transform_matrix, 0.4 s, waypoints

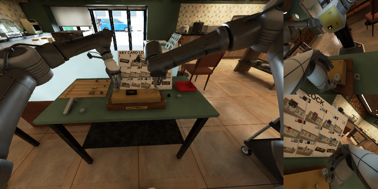R 658 -134 127, 0 0 -100, 77 -63 0, 34, tips 14 25 134, 26 76 136, 7 76 135, -11 43 71. L 660 137 127, 0 0 -100, 80 59 0, 35, tips 14 -25 134, 25 -77 135, 7 -76 135, -11 -43 71. Base. Camera 143 -5 442, 79 -4 -62, -6 -100 0
right matrix: 0.634 0.773 -0.002 0.658 0.773 -0.634 -0.002 -0.134 -0.003 0.000 -1.000 0.127; gripper: 0.034; thumb: 0.014 0.025 0.134; index: 0.026 0.076 0.136; middle: 0.007 0.076 0.135; ring: -0.011 0.043 0.071
left matrix: -0.595 0.804 -0.001 0.660 0.804 0.595 0.005 0.137 0.005 0.002 -1.000 0.127; gripper: 0.035; thumb: 0.014 -0.025 0.134; index: 0.025 -0.077 0.135; middle: 0.007 -0.076 0.135; ring: -0.011 -0.043 0.071
base: 0.000 0.000 0.000

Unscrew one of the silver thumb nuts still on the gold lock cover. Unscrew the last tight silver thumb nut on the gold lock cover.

right matrix: 0.634 0.773 0.006 0.657 0.773 -0.634 -0.002 -0.132 0.002 0.006 -1.000 0.094; thumb: 0.014 0.026 0.134; ring: -0.011 0.044 0.070
left matrix: -0.596 0.803 0.001 0.661 0.803 0.596 0.006 0.140 0.004 0.004 -1.000 0.095
